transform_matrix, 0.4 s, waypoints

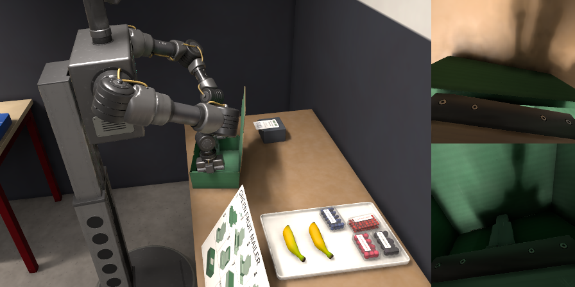R 374 3 799, 11 -10 -99, 96 -25 13, 0. L 438 244 799, 16 4 -99, 96 -26 14, 0. Base. Camera 166 -1257 1835, 15 82 -55, 98 -21 -5
right matrix: 0.256 0.960 0.111 0.374 0.964 -0.245 -0.101 0.003 -0.070 0.133 -0.989 0.799; gripper: 0.000
left matrix: 0.249 0.956 0.157 0.438 0.965 -0.259 0.045 0.244 0.083 0.140 -0.987 0.799; gripper: 0.000
base: 0.000 0.000 0.000

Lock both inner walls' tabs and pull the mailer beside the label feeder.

right matrix: 0.267 0.950 0.159 0.373 0.960 -0.248 -0.129 -0.002 -0.083 0.187 -0.979 0.782
left matrix: 0.238 0.949 0.205 0.440 0.968 -0.250 0.036 0.250 0.085 0.190 -0.978 0.783
